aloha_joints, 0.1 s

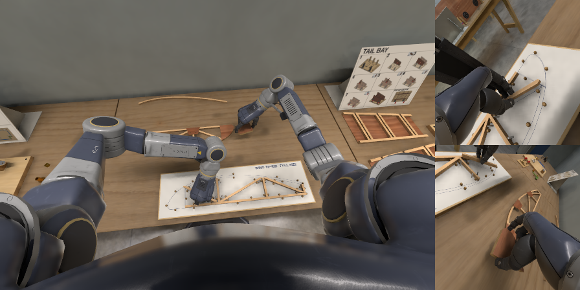R joints 35 44 -52 59 72 -94 -95, 489 -174 84, -1 4 -100, -23 97 4, 45, tips 14 6 124, 15 88 125, 6 45 63, -10 43 56, -22 42 51. L joints 9 59 -112 87 -89 90 57, 221 52 51, -1 2 -100, 88 -47 -2, 4, tips 14 -37 124, 23 -56 125, 5 -56 125, -10 -43 56, -22 -42 51. Torso joints 737. Base. Head -6 63. Camera 97 -7 718, 45 -4 -89, -10 -100 0
[0.149, 1.026, -1.950, 1.525, -1.562, 1.579, 1.000, 0.04, 0.014, -0.037, 0.124, 0.023, -0.056, 0.125, 0.005, -0.056, 0.125, -0.010, -0.043, 0.056, -0.022, -0.042, 0.051, 0.611, 0.761, -0.899, 1.034, 1.250, -1.637, -1.655, 0.47, 0.014, 0.006, 0.124, 0.015, 0.088, 0.125, 0.006, 0.045, 0.063, -0.010, 0.043, 0.056, -0.022, 0.042, 0.051, 0.737, 0.000, 0.000, 0.000, -0.099, 1.099]

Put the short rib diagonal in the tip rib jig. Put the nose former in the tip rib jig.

[0.165, 1.024, -1.955, 1.542, -1.574, 1.561, 1.010, 0.00, 0.015, -0.046, 0.122, 0.022, -0.052, 0.123, 0.006, -0.052, 0.123, -0.011, -0.043, 0.056, -0.021, -0.042, 0.051, 0.611, 0.761, -0.899, 1.035, 1.250, -1.637, -1.654, 0.32, 0.014, 0.014, 0.124, 0.015, 0.079, 0.125, 0.006, 0.045, 0.063, -0.011, 0.042, 0.056, -0.021, 0.042, 0.051, 0.737, 0.000, 0.000, 0.000, -0.099, 1.099]
